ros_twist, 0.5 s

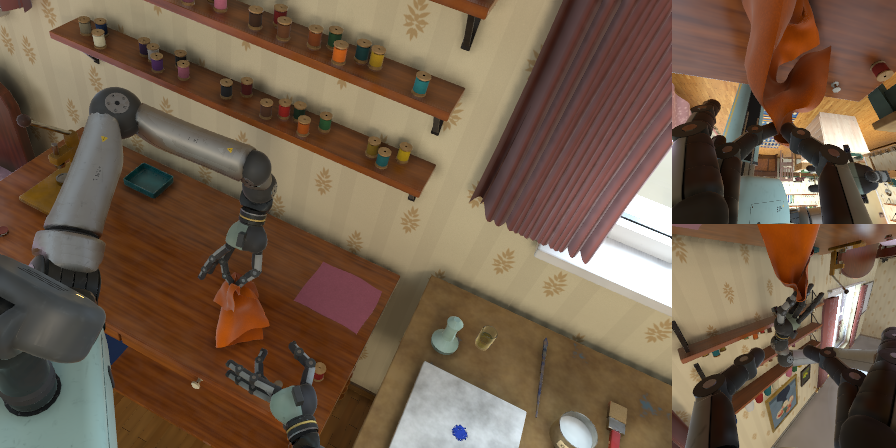R 446 112 1022, -1 100 4, -100 -1 0, 44, tips 0 -32 145, 23 102 129, 0 30 147, -23 103 129. L 408 331 992, -29 -44 -85, 80 -60 3, 0, tips 0 5 144, 23 -78 145, 0 -13 145, -23 -78 145. Camera 225 -409 2016, 33 61 -72, 93 -33 15

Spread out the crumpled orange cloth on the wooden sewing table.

right_twist: {linear: {x: 0.000, y: 0.001, z: 0.000}, angular: {x: 0.00, y: 0.00, z: 0.00}}
right_gripper: {position: 0.044}
right_thumb: {thumb_x: 0.000, thumb_y: 0.000, thumb_z: 0.000}
right_index: {index_x: 0.000, index_y: 0.000, index_z: 0.000}
right_middle: {middle_x: 0.000, middle_y: 0.000, middle_z: 0.000}
right_ring: {ring_x: 0.000, ring_y: 0.000, ring_z: 0.000}
left_twist: {linear: {x: 0.030, y: 0.016, z: 0.186}, angular: {x: -0.37, y: 0.20, z: 0.55}}
left_gripper: {position: 0.000}
left_thumb: {thumb_x: 0.000, thumb_y: 0.000, thumb_z: 0.000}
left_index: {index_x: 0.000, index_y: 0.000, index_z: 0.000}
left_middle: {middle_x: 0.000, middle_y: 0.000, middle_z: 0.000}
left_ring: {ring_x: 0.000, ring_y: 0.000, ring_z: 0.000}
